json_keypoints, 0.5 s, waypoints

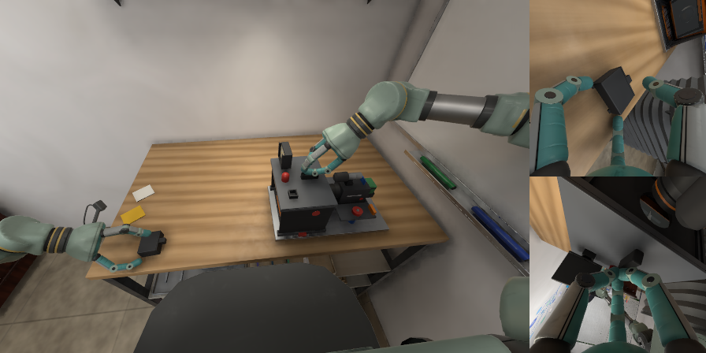R 477 -162 973, 0 64 -77, -100 0 0, 0, tips 0 -4 146, 3 5 145, -6 3 146. L 384 319 814, 15 -81 -57, 10 -56 82, 81, tips 0 48 147, 42 -24 146, -42 -24 146. Base. Head -6 46. Camera 103 -7 1339, 69 -7 -72, -10 -100 0
{"right": {"points": [476.5, -238.8, 1065.2, 486.6, -162.3, 972.8, 466.6, -162.3, 972.7], "thumb": [0.0, -3.6, 145.9], "index": [2.9, 5.1, 144.8], "middle": [-6.3, 3.4, 145.7]}, "left": {"points": [366.1, 416.1, 882.6, 388.9, 290.9, 855.2, 378.4, 347.4, 772.7], "thumb": [0.0, 48.1, 146.8], "index": [41.7, -24.1, 146.3], "middle": [-42.1, -24.0, 146.2]}, "base": [0.0, 0.0, 0.000], "head": [-0.100, 0.798]}

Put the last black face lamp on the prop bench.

{"right": {"points": [475.3, -237.3, 1056.7, 512.8, -160.0, 964.7, 436.9, -160.4, 964.8], "thumb": [0.0, 31.0, 116.0], "index": [-33.0, -19.0, 101.9], "middle": [32.7, -18.7, 101.6]}, "left": {"points": [366.4, 418.1, 886.6, 389.1, 293.0, 859.0, 378.6, 349.3, 776.9], "thumb": [0.0, 47.9, 146.8], "index": [42.1, -23.5, 146.3], "middle": [-42.1, -24.1, 146.1]}, "base": [0.0, -0.2, 0.000]}
